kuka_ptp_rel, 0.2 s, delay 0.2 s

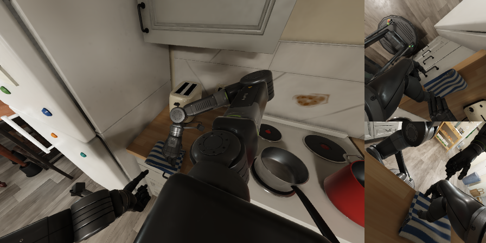R joints 67 105 -95 128 117 -58 -89, 179 -350 33, 0 -3 -100, -9 100 -3, 26, tips 15 18 124, 15 75 126, 6 43 74, -10 40 66, -21 39 60. L joints 91 0 -110 117 -119 45 40, 237 -202 74, 1 -93 -37, 0 -37 93, 39, tips 15 -10 125, 15 -84 125, 6 -44 74, -10 -40 66, -21 -39 60. Torso joints 374. Camera 25 -80 559, 31 -68 -67, -91 -41 0

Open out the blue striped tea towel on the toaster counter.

R: PTP_REL {A1 -0.30, A2 -0.22, A3 -0.44, A4 -0.21, A5 -0.16, A6 0.57, A7 -0.35}
R: GRIP(26.1)
L: PTP_REL {A1 0.01, A2 -0.03, A3 0.00, A4 -0.06, A5 0.06, A6 -0.01, A7 -0.04}
L: GRIP(39.7)
